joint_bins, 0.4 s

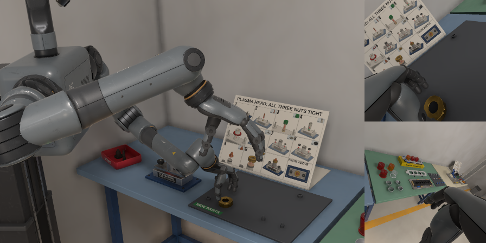R joints 49 92 -32 110 -99 71 -145, 542 -269 440, 0 0 -100, 100 0 0, 96, tips 17 -13 122, 29 106 123, 6 107 125, -18 107 121. L joints 15 33 -49 95 -3 -89 107, 516 228 49, 0 -1 -100, -57 -82 0, 64, tips 17 -6 124, 27 -87 125, 6 -87 125, -13 -40 66. Torso joints 817. Camera 549 -1168 853, -11 93 -35, 99 10 -7

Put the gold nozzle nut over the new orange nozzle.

128 128 128 129 128 128 129 255 128 128 128 128 128 128 128 128 128 128 128 128 126 128 126 124 124 135 130 171 128 128 128 128 128 128 128 128 128 128 128 128 128
